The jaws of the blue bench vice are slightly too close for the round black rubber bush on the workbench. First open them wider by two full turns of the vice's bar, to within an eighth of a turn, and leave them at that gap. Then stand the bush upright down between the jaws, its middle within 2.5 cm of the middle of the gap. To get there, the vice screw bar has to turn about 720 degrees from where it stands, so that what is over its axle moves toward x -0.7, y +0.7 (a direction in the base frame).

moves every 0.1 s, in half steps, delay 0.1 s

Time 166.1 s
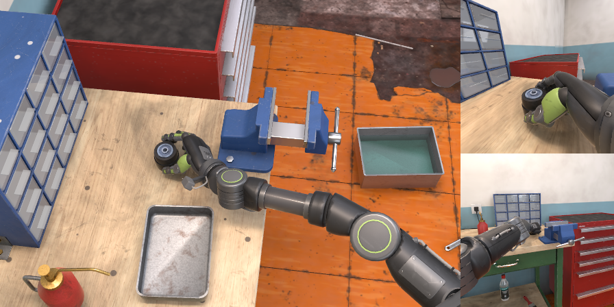C557 R459779433422560517501474596054t514513613i525586613m506580614r488546557l475544552e566750370

R544490448500488500500
R542498447500486500500
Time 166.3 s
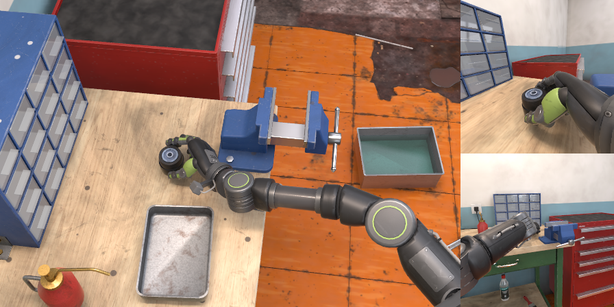C557 R463778428421560514497473596054t514513613i525586613m506580614r488547556l475544552e574745374

R529506458500490500500
R519512472500494500500
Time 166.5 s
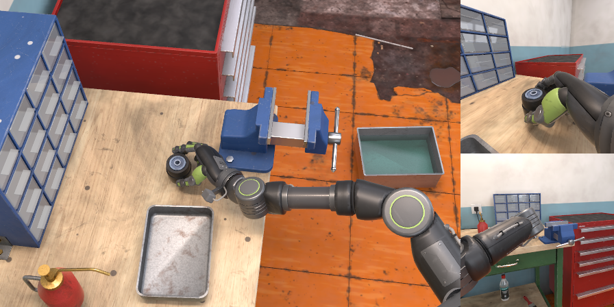C557 R467779423421560511493473596054t514513613i525586613m506580614r488547556l475544552e579743376

R508512485500496500500t507538489i499482500r500501499l500501500
R503508494
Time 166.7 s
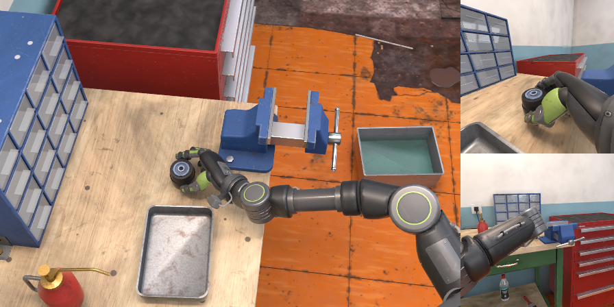C557 R468780422420560510492473596054t514513613i525586613m506580614r488547556l475544552e581743377

hold
hold
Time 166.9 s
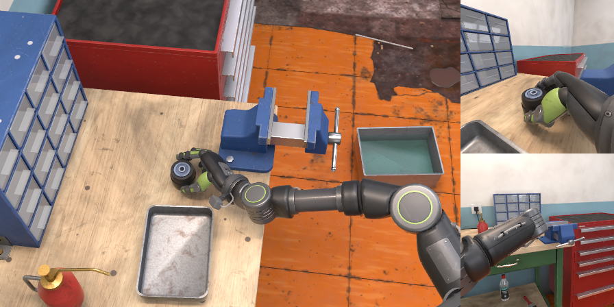C557 R468780422420560510492473596054t515513614i525586613m506580614r488548555l474545551e581744377

hold
R500506496t503520497i499490501m500493499
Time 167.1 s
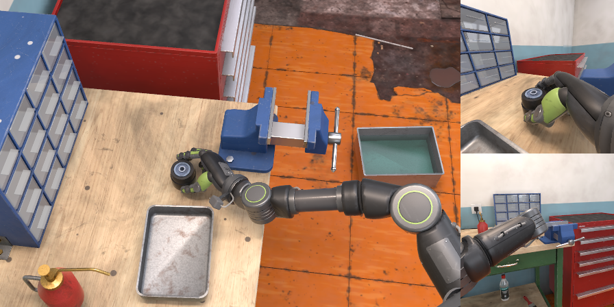C557 R468780422420560510492473596054t516513614i525587613m506580614r488548555l474545551e581744377

Rt499500500i500499500m500499500
R497504494t499499500i500499500m500501500
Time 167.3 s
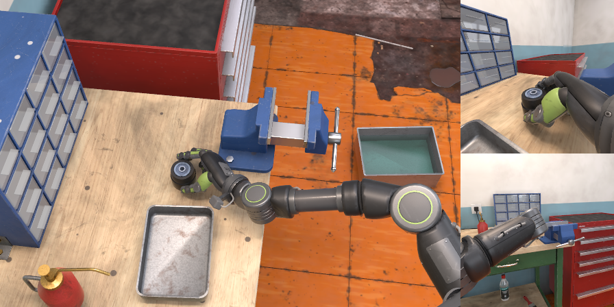C557 R468780422420560510492473596057t516512614i525589613m506581614r488548555l474545551e581744377

R497504494t499499500i500499500m500502500
Rt499500500i499500500m500503500
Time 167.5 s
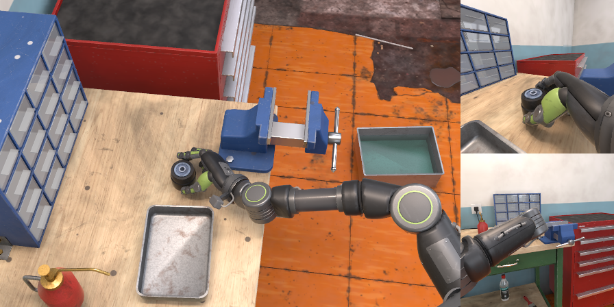C557 R468780422420560510492474596060t516510614i526589613m506582614r488548555l474545551e581744377

Rt500499500i500501500m500503500
Rt500493499i500508498m500510500r500499502l500499502
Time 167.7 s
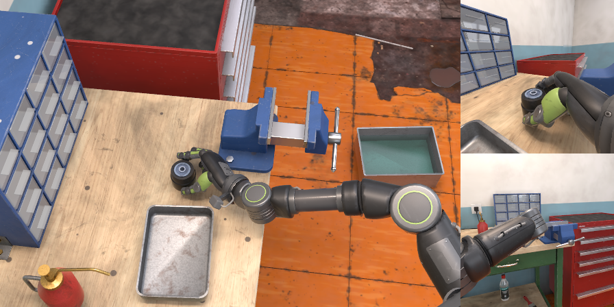C557 R468781422420560510492474596062t516509614i525591612m506583614r488548555l474545551e581744377

Rt500489499i500511497m500515500r500498503l500498503
Rt501491499i500511496m500513500r500499506l500499504
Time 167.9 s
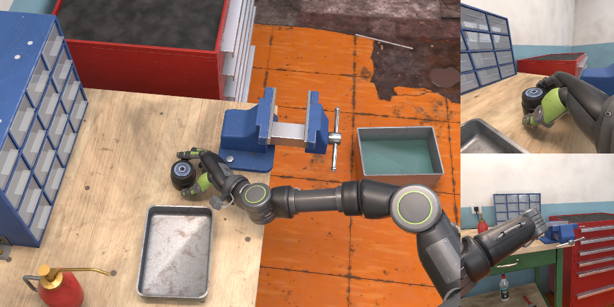C557 R468781421420560509492474596074t516504613i525597611m506592614r488547557l474544553e581744377

Rt501496500i500505498
Rt500500501i500501500
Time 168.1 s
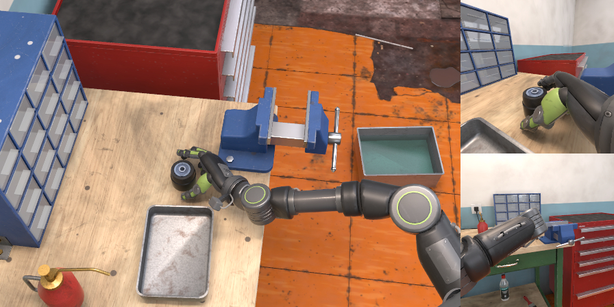C557 R468781421420560510492474596084t516500613i525600610m506598614r488546561l474544555e581744377

Rm501501500r500500503l500500503
R500498498501498494500t500501500
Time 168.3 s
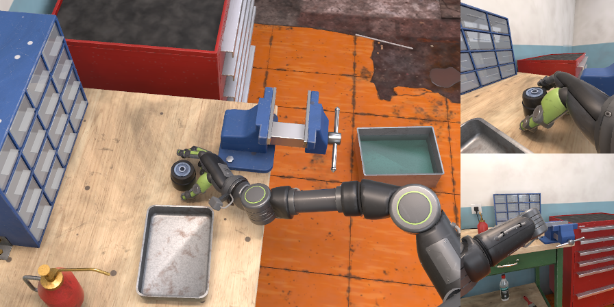C557 R468781422420560510492474596084t516500613i525600610m506599614r488547562l474544556e581744377

R498496498506494483500t500501500i500499500e495486493
R498494498511492475500i500498501
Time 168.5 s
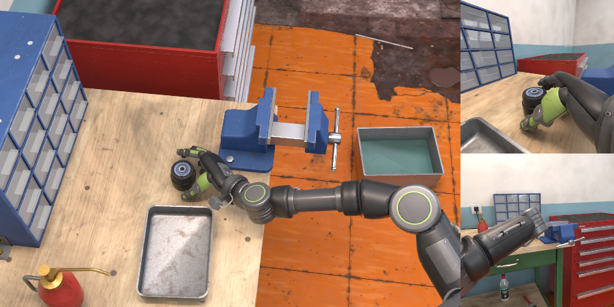C557 R468781422423564509488473595083t516501613i525600610m507599614r488546563l474544558e580743377

R498494498512492468500
R496492498512490466500
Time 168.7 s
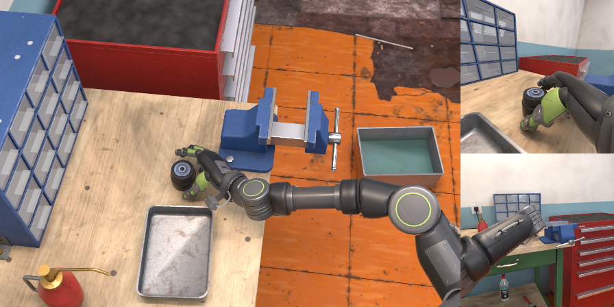C557 R468780422431571510483470594082t516501613i525599610m507599614r488546563l474544558e578740375

R496494498512490466500
R496496498512490466500
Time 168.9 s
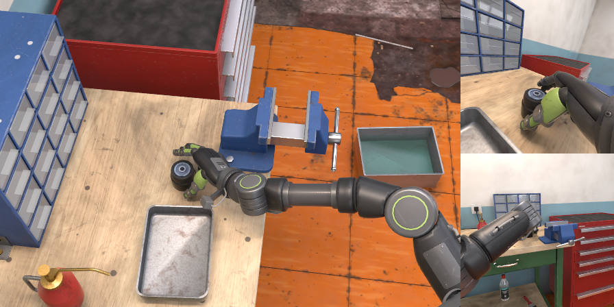C557 R467780422439579510475469592082t516501613i525598610m507599614r488546563l474544558e576737373

R496498498514490464500
R496500496512490466500
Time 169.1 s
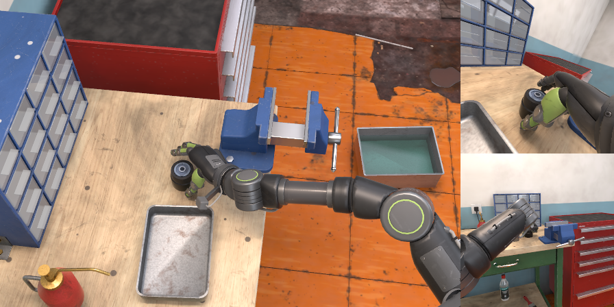C557 R467779422449585512468468589082t516501613i525598610m507599614r488546563l474544558e573737371

R496500498512490466500
R496500498512490464500
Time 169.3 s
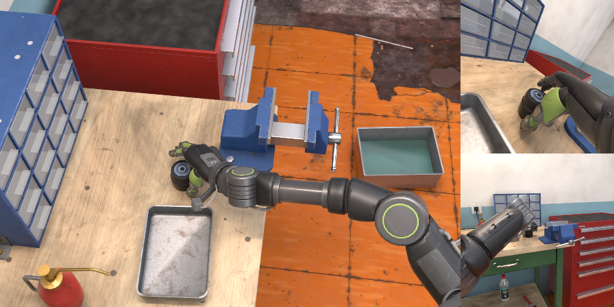C557 R467779422459590514461469587082t516501613i525598610m507599614r488546563l474544558e570737369

R496502496514490464500
R496504496512490468500
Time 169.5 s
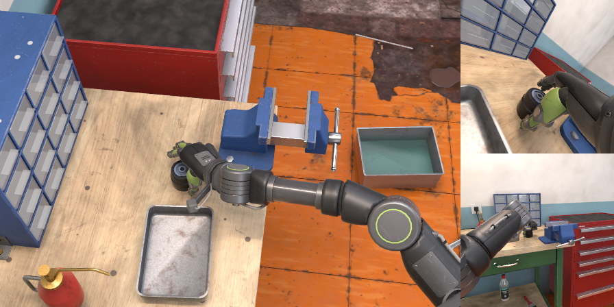C557 R467780422471594517454471584082t516501613i525598610m507599614r488546563l474544558e567739367

R496504496513492470500
R498504498509494477500
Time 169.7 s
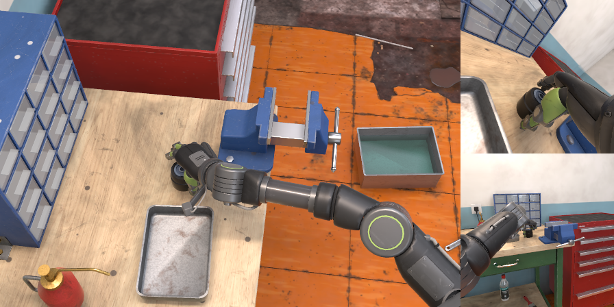C557 R467780422480596520448472581082t516501613i525598610m507599614r488546563l474544558e563741365

hold
hold
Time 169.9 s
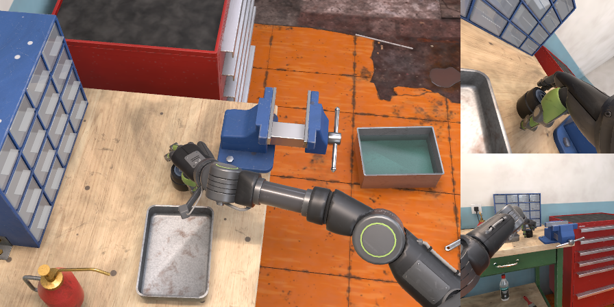C557 R466780422485597521446474580082t516501613i525598610m507599614r488546563l474544558e561742363

hold
Rt500505500i500496501m500494500
